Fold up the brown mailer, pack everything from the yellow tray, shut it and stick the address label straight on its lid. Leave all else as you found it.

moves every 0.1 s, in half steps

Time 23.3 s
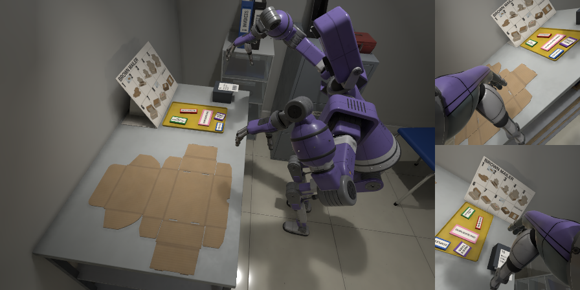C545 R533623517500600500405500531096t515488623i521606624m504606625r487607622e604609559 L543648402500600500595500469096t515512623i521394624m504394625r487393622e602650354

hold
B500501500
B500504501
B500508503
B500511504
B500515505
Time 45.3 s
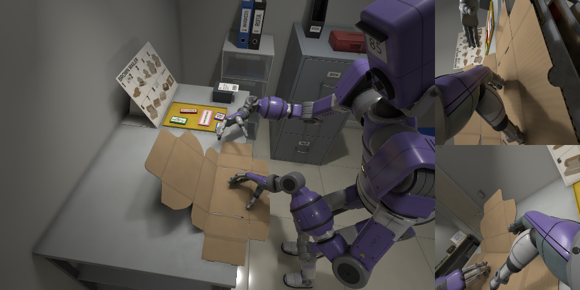C545 R526673440505523403400497494096t515488623i521606624m504606625r487607622e621667478 L533694377437573473541501409096t515512623i519392623m504393625r487393622e609678308

R511502501t500503501i500492502m500496500r500496500 L497508495494500493500t501498501i508512504
R557506506498502499500t500505501m500495500r500495500 L491482496496506486500i508512504
R604510510495504497500i500493501m500495500e615500520 L482460501498514476500i507512504
R627512511493506496500t500505501m500495500r500496500 L470466510503528462500t499502500
R629516502491504496500t500505501i500498500m500498500r500496500 L457484517508538450500i497497499
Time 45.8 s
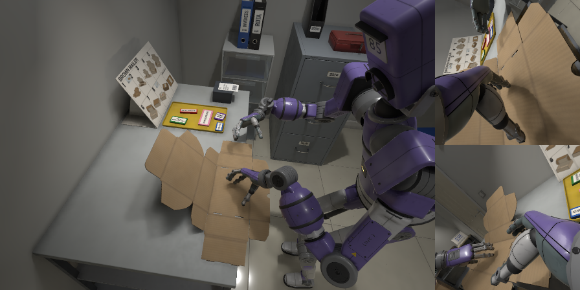C545 R547675442501520402400499498089t515494624i521597625m504599625r487601622e641667480 L529689379449584482527496404096t516511623i527404627m504393625r487393622e598674307

R615524472487504497500t500513502i500494501m500497500r500496500 L449500519513542445500i495492498
R603532442485504498500t500503500i500499500m500499500 L449504519515542445500i495491497e410456527
R588534415481504499500t500506501i500497501m500497501 L457512517514538451500e427466537
R575534398479502499500t500495499i500504499m500499500 L468522512513530462500
R565534390480502501500 L485532504507516480500i499496499
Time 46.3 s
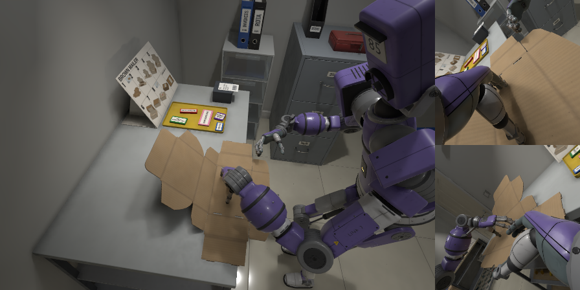C545 R570682422498505400400500502081t515500625i521595626m504597625r487598622e667670466 L520694384485599502494501400096t515512623i522398625m504393625r487393622e578665313

R566538386480502501500t500495499 L494536500
R563536391482502501500i500501500 L501528496
R557540394483502498500 Li500498499
R539556405487502499500e521506429
R519572414492500500500e492514461 Li501498500
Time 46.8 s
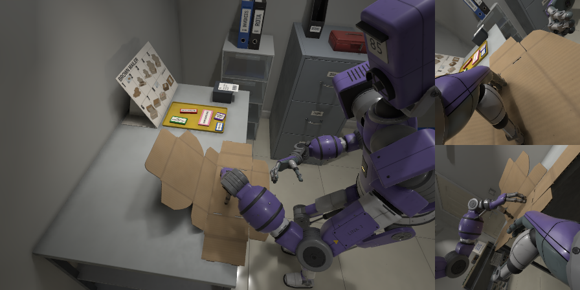C545 R584694395495490401400500505086t515496625i521597625m504597625r487598622e679672443 L520694384485599504493503400096t514513623i521394624m504394625r487393622e577664315

R489574426e462524487 Lt501498501
R462558440e448530482 L499526496m501499501
R438516460506496498500e445528496
R431472481514488498500e444520533 Lt501497501
R449436503527476501500e445502593
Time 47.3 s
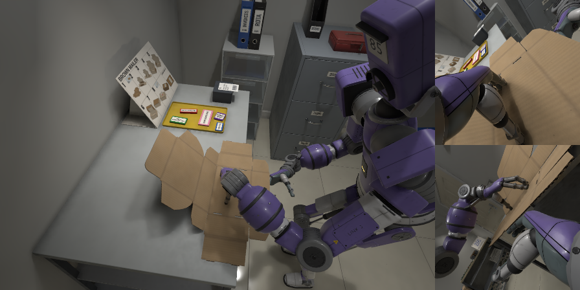C545 R573699384502495400400500498086t515496625i520597626m504597625r487598622e666679442 L520694384485599504493503400096t515513623i521394624m504394625r487393622e577664315

R464418513538468503500 Lm501499502
R457416519538468505500
R437424518537470507500i501501500 Lt501496501
R419446521531478507500 Li499499500m501498501
R413462523525484508500m502504500
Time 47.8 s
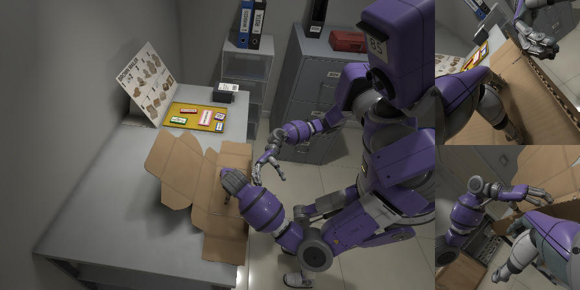C545 R560683388526525407404501474085t515496625i521598626m503595626r487596622e642675469 L519694384485599504494503400096t514513622i521394624m503394626r487393622e577664314

R442484517514492507500 Lt502496501
R473494509507498504500r500503499
R493502504r500504499 Li500501500m502499500
R503504505498502501500m500499500r500505498
R538518511489506497500 Lt503495501
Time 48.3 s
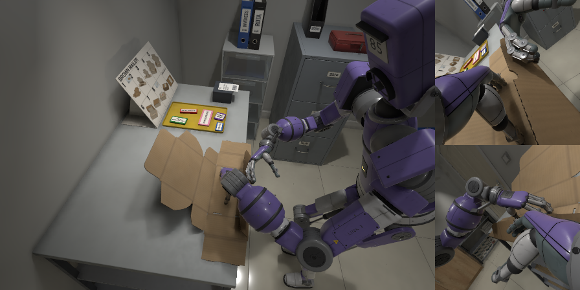C545 R557681390526529408404499472086t515496625i521598626m504598626r489597622e635674471 L519694384485599504494503400096t515513622i521395624m503393625r487393622e577664314

R571526525482510494500r499504499
R572522556486508495500 Lt503494502
R558512588r499501500 Lm502500501
R539502603501504504500r500498500 Lt503495501
R526496607506508507500 Lt503495501
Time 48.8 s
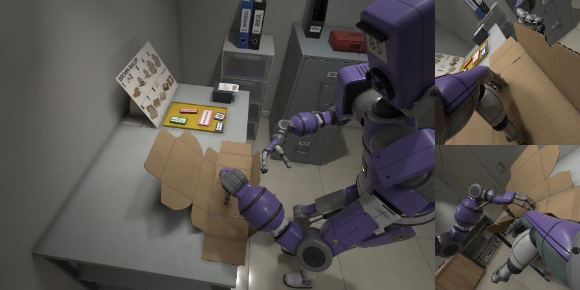C545 R572684408520524405402498479086t515496625i521598626m504597626r487599621e656668476 L519694384485599503493502400096t515513622i521394624m504393625r487393622e577664314

R505492608511512512500m500501499r500498501 Lm502500501
R488492613516514514500
R480490615517516516500 Lm502501501
R470490607517518516500m500501500
R442494579512516513500
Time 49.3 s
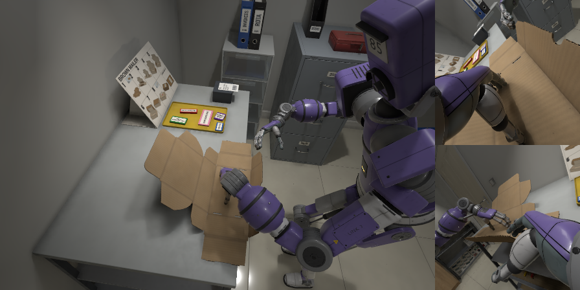C545 R567682436503539408401487492086t515496625i521598626m504598625r487598622e663660481 L519694384485599503493502400096t515512622i521394624m504392625r487393622e577664314

R413498547507514511500 Lm502502501
R396502529504512509500
R391504518504510507500m500499500
R388502513503510505500
R397500510503510505500 Lm502503501
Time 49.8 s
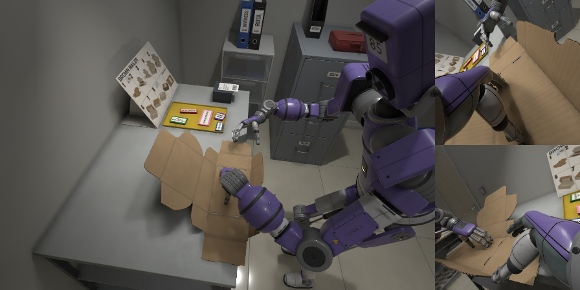C545 R540682442492542409402481500086t515496625i521598626m504597625r487598622e643666482 L519694384485599503493502400096t515512623i521394624m504392625r487393622e577664314

R434500507501508504500
hold
Li500501501
hold
Li501500500m502504501
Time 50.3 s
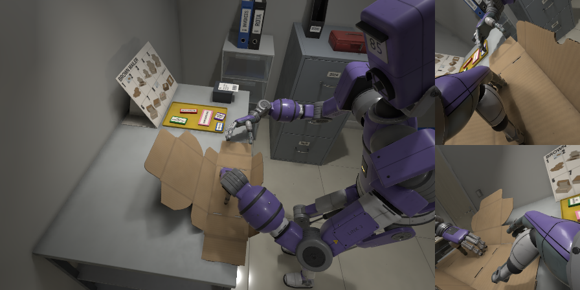C545 R535682443489542410402479502086t515496625i521598626m504597625r487598622e637667480 L519694384485599503493502400096t515512622i521395624m504392625r487393622e577664314

hold
R496504501 Lm502504502
hold
R496504501 Lt502496501m502505502
hold
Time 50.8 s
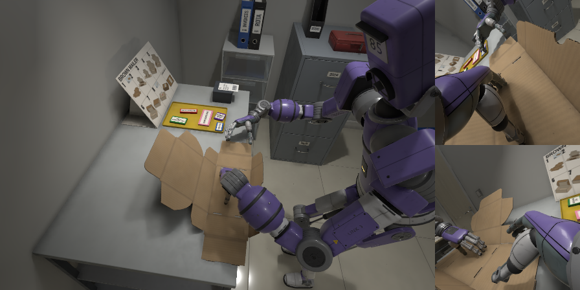C545 R535682443489542410402479502086t515496625i521598626m504597625r487598622e637667480 L519694384485599503493502400096t515512622i521394624m504393625r487393622e577664314

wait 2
Li500501500
Li500502501
Li500504501m502505502
Li500504501
Li500504501
Li499505501
Li499506502m502505501
Li499506502
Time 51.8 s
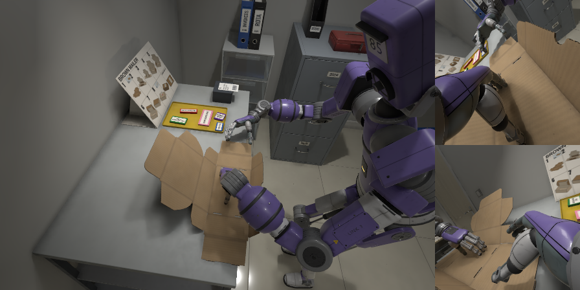C545 R534682443489542410402479502086t515496625i521598626m504597625r487598622e637667480 L519694384485599504493503400096t515513622i521398625m504393626r487393622e577664314

Li500507502m502505501
Li500505501
Lt502495501
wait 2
Li500506502
Li500507502
hold
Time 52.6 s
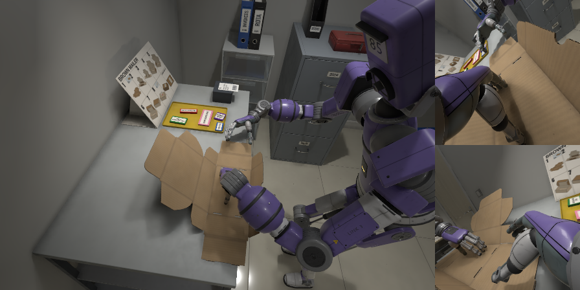C545 R534682443489542410402479502086t515496625i521598626m504597625r487598622e637667480 L519694384485599504493503400096t515513622i521399626m504394625r487393622e577664315

Li500506501
Li500505501
hold
Lt502495500i501505501
Li501506501
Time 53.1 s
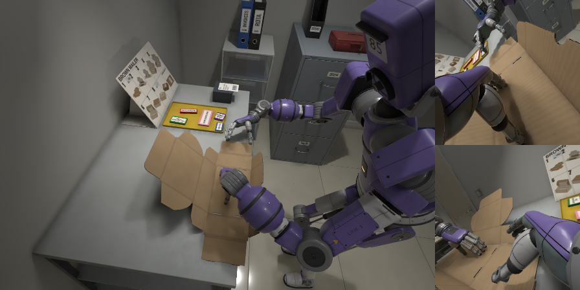C545 R534682443489542410402479502086t515496625i521598626m504597625r487598622e637667480 L519694384485599504493503400096t515513622i521398625m504394625r487393622e577664315

Lt502495501
Lt502494502
Li500508502
Lt503493502m502504500
Li500509502
hold
Li501510502
Lm501502500
Lm500502501
Lm500501501
hold
Lm499500501
Lt504494501i502510502
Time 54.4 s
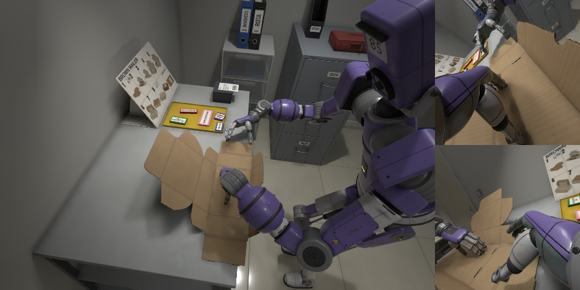C545 R535682443489542410402479502086t515496625i521598626m504597625r487598622e637667480 L519694384485599504493503400096t515514622i520399625m505396625r487393622e577664315

R479506499501502502500
R437516498501504504500 Lm499499500
R403522494499506504500
R385526495500506506500 Lm498499500
R388526492500506506500
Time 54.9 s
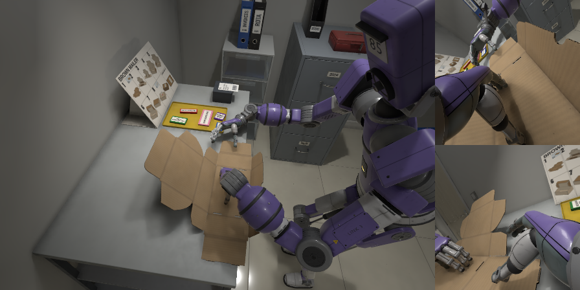C545 R515686442484540410403475506086t515496625i521598626m504597625r487598622e621670474 L519694384485599504493503400096t515513622i521399625m504394625r487393622e577664315

R395524486500506506500
R418522463502506506500 Lm500499500
R454516425e470506462
R485510401 Lm501500500
R504504402
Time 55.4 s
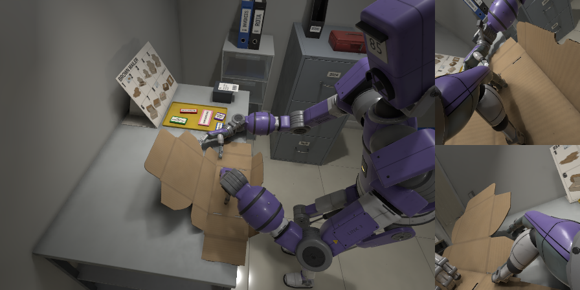C545 R501690426481540411404472508086t515496625i521598626m504597625r487598622e605670463 L519694384486599504493503400096t515513622i521399625m504394625r487393622e577664315

R519504423
R537502453
R550502479
R555502488
R552508486501502504500i499495501
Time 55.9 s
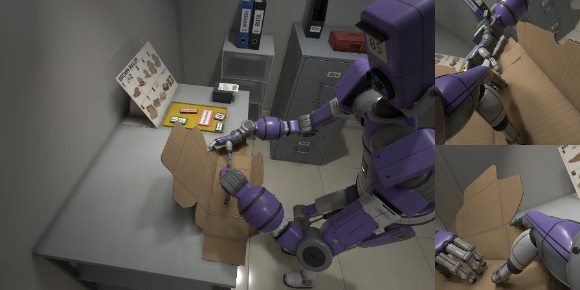C545 R511688417479540411405470509090t515496625i524606623m504597625r487598622e616675462 L519694384486599504493503400096t515513622i521399625m504394625r487393622e577664315

R539516484506508515500i498490502
R521526484511516528500i496488503
R500534484513522536500i496488503
R492536484513522534500i495488503
R495534487509514518500t494499499i496488502
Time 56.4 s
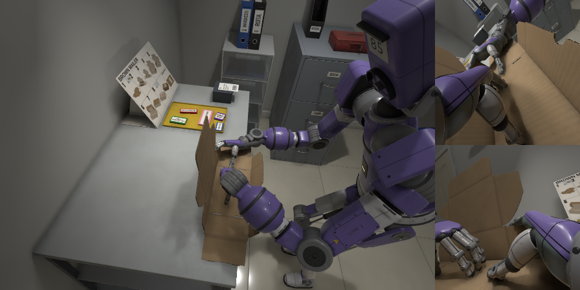C545 R513689415454539420419445520085t526499625i522601624m504597625r487598622e626682450 L519694384485599504493503400096t515513622i520399625m504394625r487393622e577664315

Ri496488502m500500501
Rt488495499i497488502
Rt486494499
Rt484494499i497489502
Rt483493498
R497530490t481492498
Rt479492497
Rt477492497i497490503 L505506488497498497500t501490504i501507502m500505500r500505500
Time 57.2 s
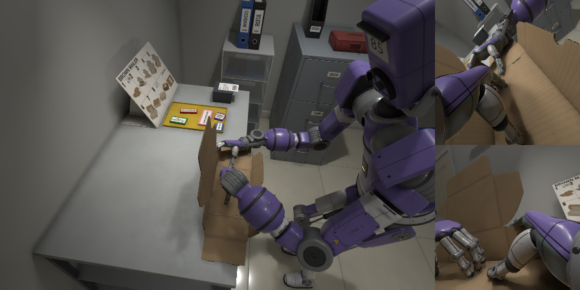C545 R513689415453539421419444520083t525499625i521597625m504598626r487598622e627682449 L520694384486599504493503400096t514513622i520399625m504394625r487393622e577664315

Rt476491496m500499499 L509466471499496496500t501490503i501505501
Rt474491496 L508436444506490492500t500493502i501503500m500505500r500505500
Rt472492496 L508432419517480485500i500498499m500505500r500504500
Rt471490495i499495500m500501500 L505452400524472479500t500496501i500499500m500502500r500504500
Rt468489493i500499499 L500464388526468475500t500487501i499505501m500504500
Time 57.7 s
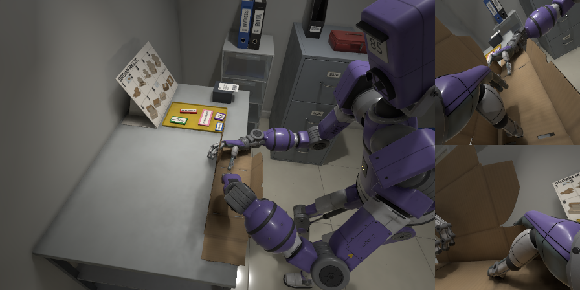C545 R513689415455539420418446520076t525501626i519588627m504597625r487598622e627682450 L523680366496599514509515402085t515502625i521403626m504401625r487401622e581662302

Rt483495498i501507499m500498500r500496500 L499468383528466472500t500499500i499500500m500501500
Rt489502500i502507499m500496500r500495500 L502468382530464472500t500496500i500502500m500502500
Rt490501500i502506499m500497500 L506474389535458468500t500508499i500497499m499500500
Rt489498500i501503500 L513488406540452463500m499500500
Rt488494499m500501500 L517504423543448460500m500499500e576524482
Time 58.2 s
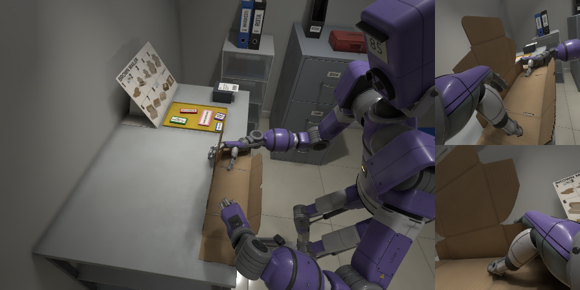C545 R513691415454540421419445520076t528505626i521598626m504594625r487593622e627682449 L525673340512588546551535421084t515502625i521404626m503403625r487402622e596661287

Rt488493499i500502500 L521516439545446457500m501500500
Rt488492499 L525522452545448457500
L528524456547446457500
Rt487492499m500501500 L531528459545448459500
L530534463545448459500
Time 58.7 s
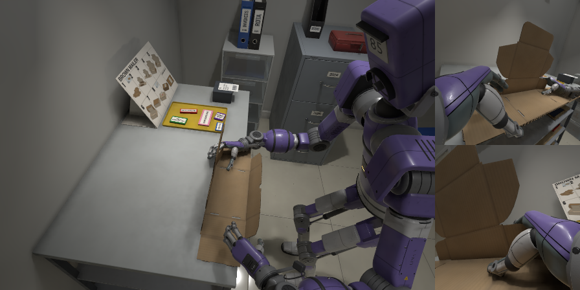C545 R512690415453539421419444520078t528505625i521600626m504595625r487593622e627682448 L533677328507557582591531471085t515503625i521403626m504403625r487402622e619669289

Rt487491499 L523546492535460468500
L512556538518480483500
L492550572505494495500
L470530582
L445512568
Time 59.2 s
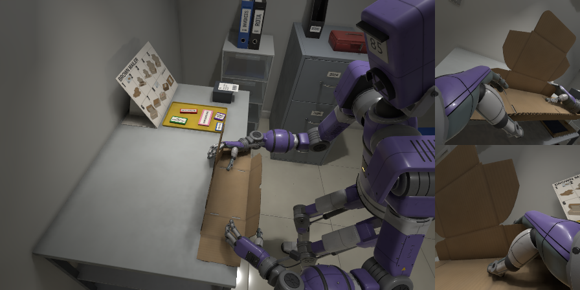C545 R512690415453539421420444521078t528505625i521600626m504596625r487593622e627682447 L532687341501546589597523487085t515503625i521403626m504403625r487402622e628676299

Ri500501500 L427504546
L433498546
L466496567
Ri500499500 L494494588500498500500
L509496597t503494501
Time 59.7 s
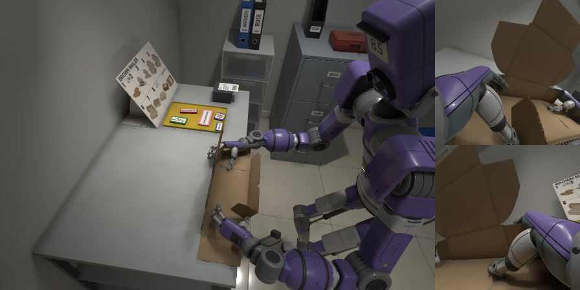C545 R512690415453539421419444520079t527505625i521601626m504596625r487593622e627682448 L522685355502547588596523486095t505513621i521403626m504403625r487402622e617678304

L510502572501500496500t511487504
L495500497499498488500t509492502
L481494428497500482500
L478494408497502480500
L479494412497504480500t499502500
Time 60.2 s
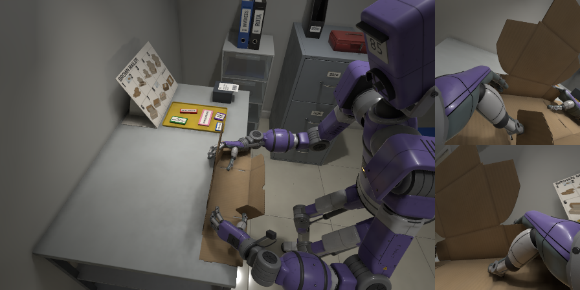C545 R512690415454539420419445520078t526505625i521601625m504596625r487593622e627682448 L521684348509547588598510484082t518500625i521403626m504403625r487402622e614676300

L479494412495504481500t497503499
L477496411494504479500t497503499
L477500411494506479500
L480502431496504485500
L489502464498502492500t500501500
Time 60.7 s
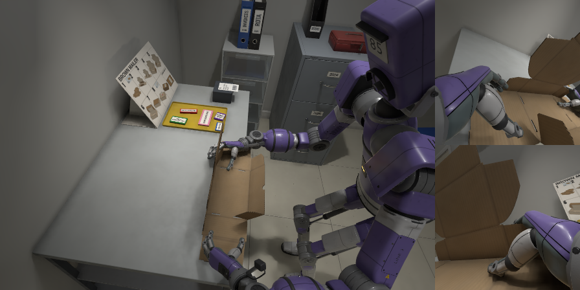C545 R512690415454539421419445520078t527505625i521601625m504596625r487593622e627682448 L516683328520548585598494480085t515503624i521403626m504403625r487402622e604666289

L496502493
hold
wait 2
L496502501
L494504502
hold
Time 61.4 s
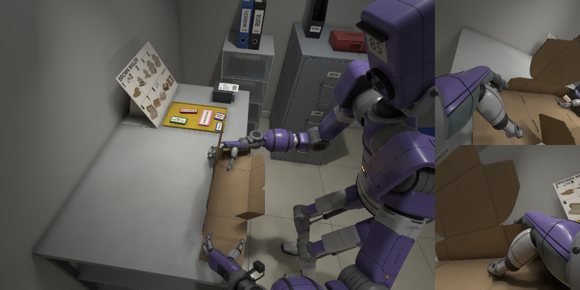C545 R512690415454539421419445520078t527505625i521601625m504596625r487593622e627682448 L516684328520548585598493480086t515504624i521403626m504403625r487402622e603666289

L497504503
hold
hold
L462500506498504484500
L428498508496508470500
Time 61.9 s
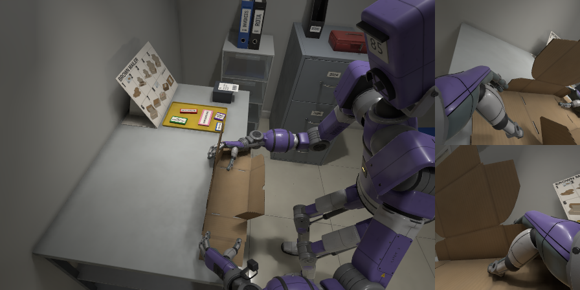C545 R512690415453539421419445520078t527505625i521601625m504596625r487593622e626682448 L512683329525547585597487478086t515504624i521403626m504403625r487402622e599665290

L407492510495508464500
L413494514495508464500
L430498526494506469500
L457504540493504475500
L495510551495502487500
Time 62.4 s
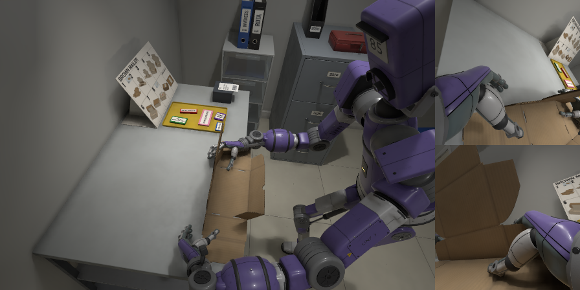C545 R512690415454539421419445520078t527505625i521601625m504596625r487593622e627682448 L497682335543541581588460473086t515504624i521403626m504403625r487402622e570649300

L523512556
L547512539
L557504522
L566502516
L568504522501498504500
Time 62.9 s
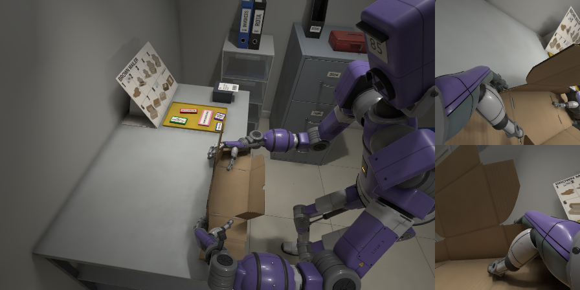C545 R512690415454539421419445520078t527505625i521601625m504596625r487593622e627682448 L511684343542542580588460474086t515504624i521403626m504402625r487402622e584660296

L569508534503494518500
L559508543505490534500
L536506544508488547500
L513504544512488553500i501504501
L498504550511490549500
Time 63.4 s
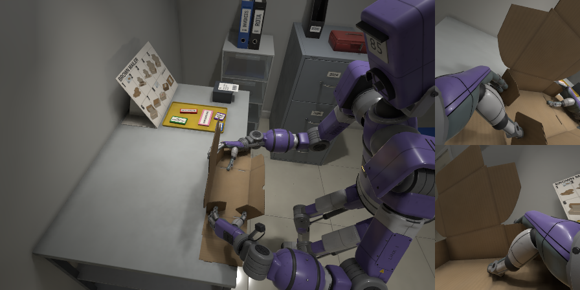C545 R512690415453539421419445520079t527505625i521601625m504596625r487593622e626682448 L520685354517548586598495483086t515504624i520403626m504403625r487402622e607672295

L497504561511492541500i502502500
L500502572507494525500
L505502575i501499500
L503500551t500499500
L499502513i500498500m500499500
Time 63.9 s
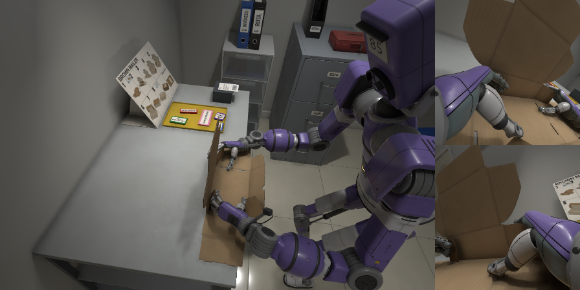C545 R512690415453539421419445520079t527505625i521601625m504596625r487593622e627682448 L521685368507547588598511487084t515503624i522404626m504404625r487402622e613678305

L491500465
L483500428
L481500410t499501500m499498500
L485500409i499500500
L485496411m500499500
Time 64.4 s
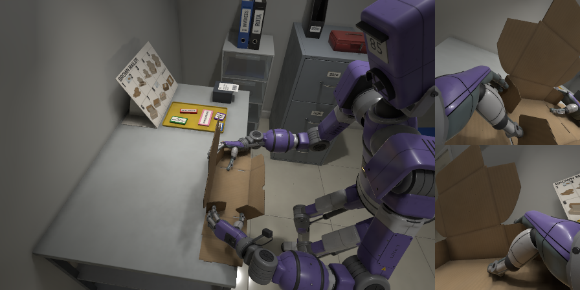C545 R512690415454539421419445520078t527505625i521601625m504596625r487593622e627682448 L518684349507547588598511486086t515503624i521403626m504402625r487402622e612675299

L487494417m500501500
L491498449
hold
L496502499
hold
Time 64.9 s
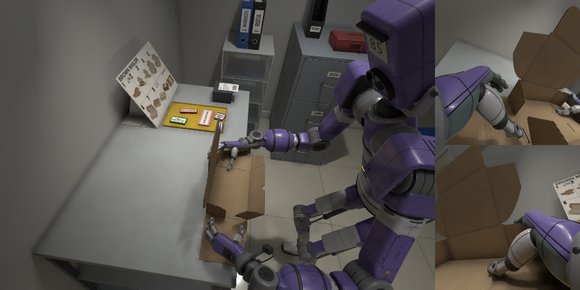C545 R512690415454539421419445520078t527505625i521601625m504596625r487593622e626682448 L517683340507547588598511486086t515503624i521403626m504403625r487402622e610672295

hold
Rt491490499 L538504480516490498500t500504500i500496500m500496500r500496500e554516509
Rm500502500r500502500 L578506459531478494500t500509499i500492499m500491500r500491500e608526519
Rt491489499i500499500m500503500r500506500 L603510451539472492500i500493499
Rm500504500r500507500 L600508454540472494500
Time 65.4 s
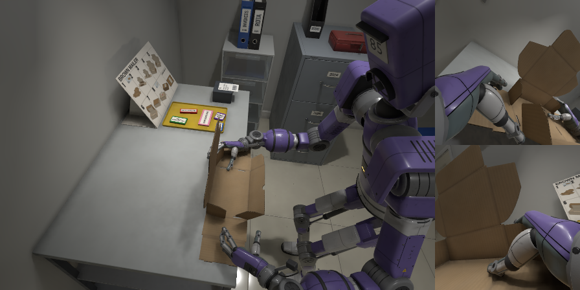C545 R512690415454539421419445520079t527505626i521601625m504598625r487597622e626682448 L532684332495528596600508503096t515511623i521395624m504395626r487394622e628676298

Rt490487499i500499500 L601512451542472493500
Rt488485498i500499500 L599514452540474494500
Rt486483497 L599522458534480495500
Rt484480495 L591536468526484497500e578486540
Rt482478494 L556566484514492498500e536492518
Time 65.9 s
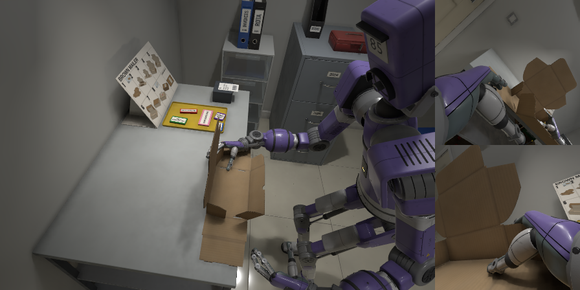C545 R512690415453539421419445520080t528505626i521600625m504600625r487600622e626682448 L556689322476501597597501524096t515512623i521396625m504394625r487393622e654675310

Rt480476493 L521592494e492506510
Rt478475492 L480584503
Rt477474491 L459560509
Rt475473490 L444524508
Rt473472489 L440492509498502501500
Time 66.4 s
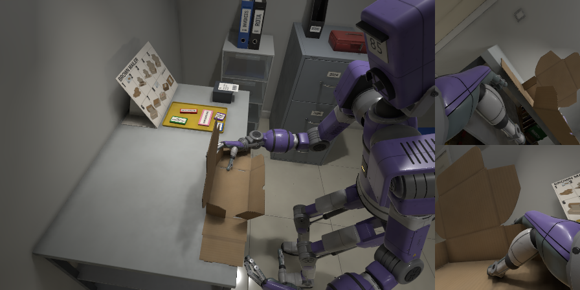C545 R512690415453538420419445521083t526502626i521600625m504600625r487600622e626682448 L549703323476499597597501524096t515512623i521396625m504394625r487393622e646679312

Rt471471488 L457454509495504505500
Rt469470486 L480428511493506512500
Rt468470486 L490414517489508521500i501498499
Rt467470485 L488416526487510528500
Rt466470485 L488426532491510537500i501496499
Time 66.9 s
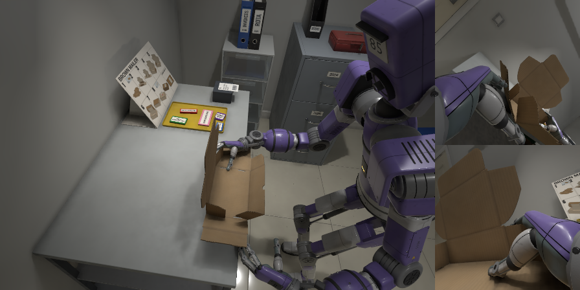C545 R512689414453538420419446522083t524502626i521600625m504600625r487600622e626682448 L544684327483504598597519516096t515512623i520398625m504394625r487393622e644679309

Rt465471484 L489436536496508547500e474512521
Rt465471484 L495454545498502550500i502494498e482512527
Rt465471484 L500466556500496549500i502495498e492512531
L503482567504492547500e498512540
Rt468471485i501499501 L502492570505490544500e495512543
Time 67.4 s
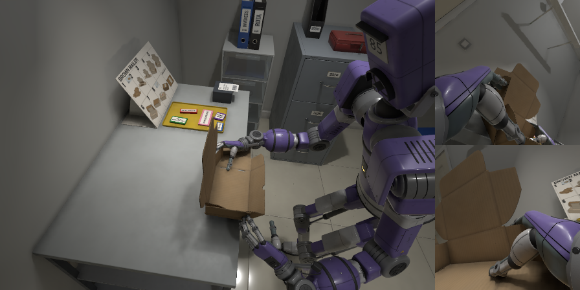C545 R512689414454538420418446522083t523502626i521600625m504600625r487600622e626682448 L544674341481496598579558518096t515512623i521393624m504394625r487393622e640682317

Rt468471485 L491500568505494536500e480512542
Rt469472485 L476502560500498525500i501498499
Rt469473486 L458498544492504508500e457506501
L444494533484508494500i500498499e456498466
Rt467475486i499499500 L443492533474508486500
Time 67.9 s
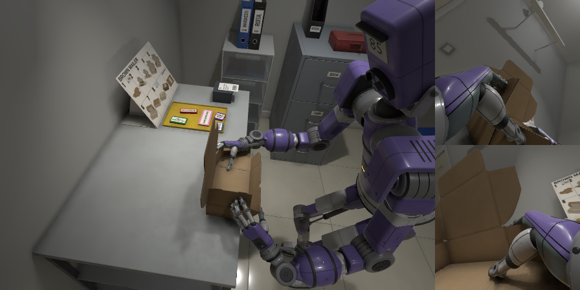C545 R512689414454538420419446522083t523501626i522600626m504600625r487600622e626682448 L535673353483500599572568513096t515513623i522395625m504394625r487393622e632683320

Rt466476486 L448490538467508486500
Rt465477487 L466492529475504492500t500498501i499496499
Rt465478487
Rt465480487i499499499 L495502505i499498499
Rt465480488 Lt500495501i500501500
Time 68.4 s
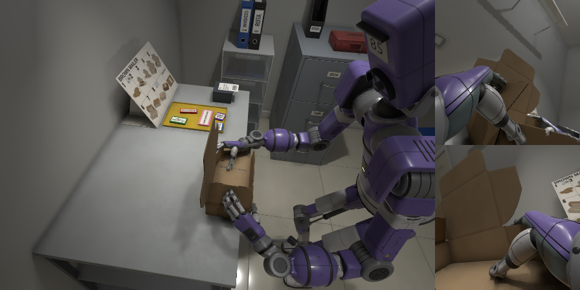C545 R512689414454538420418446522081t522503626i521599625m504600625r487600622e627682448 L530673358485514598576565502096t516514622i521393623m504393625r487393622e627682314

Rt466481488 Lt499495501
Rt469481489 L497502511484502496500t499496501
Rt469481489i501500500 L497504519465504493500
Rt466483489i501500501 L495504522454504491500t499496501m500501500
Rt467483490 L495506522452502492500
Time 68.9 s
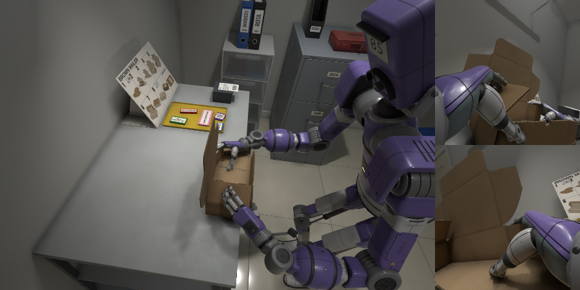C545 R512689414454538420418446521081t523504626i521600625m504600625r487600622e627682448 L530674361488537592578561486096t516512623i521394624m504393625r488393622e626679305

Rt471482491 L494506518450502490500
Rt473482491 L493508514450504490500
Rt473482492 L492510510450504492500t499497501
Rt474482492 L492512508450506492500
Rt475482492 L493512506449508493500t499497500r499501500
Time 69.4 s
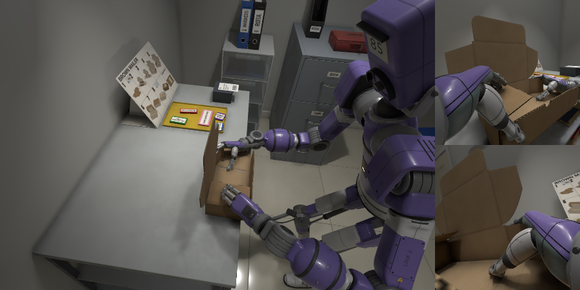C545 R512690414454538420419446521081t524504626i521600625m504600625r487600622e627682448 L530677363494574567581543460096t516510623i521394624m504394625r488392621e617668287

Rt476481492 L491514504449512495500
Rt477481493 L488510501449518488500
Rt477481493 L487504499451524478500t498498500r499502501
Rt478481493i499498500 L486498495453530471500
Rt480481493 L486496495455534468500r499502501
